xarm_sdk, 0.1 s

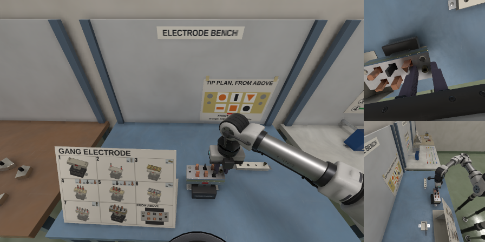R 579 -44 146, 0 -1 -100, 24 -97 1, 26. Base. Camera 253 23 629, 75 21 -63, 27 -96 0
arm.set_servo_cartesian([578.7, -43.7, 146.0, 179.3, 0.1, 13.9])
arm.set_gripper_position(199)
base.move(0.0, 0.0, 0.0)

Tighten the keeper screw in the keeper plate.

arm.set_servo_cartesian([572.7, -44.5, 145.0, 179.8, 0.2, 13.9])
arm.set_gripper_position(207)
base.move(0.2, 0.0, 0.0)
